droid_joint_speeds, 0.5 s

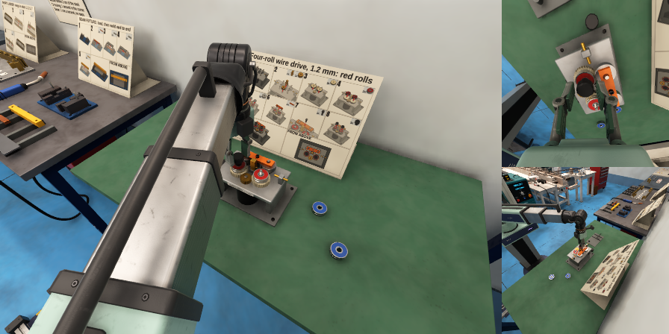R joints -22 98 115 115 0 -98 -49, 685 255 145, 0 1 -100, 94 -33 0, 38. Torso joints 650. Base. Camera 343 -3 546, 58 37 -72, 52 -85 -2

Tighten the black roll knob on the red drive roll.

[0.00, 0.00, 0.000, 0.000, 0.00, 0.00, -2.10, 0.61, 0.000, 0.000, 0.000, 0.000]
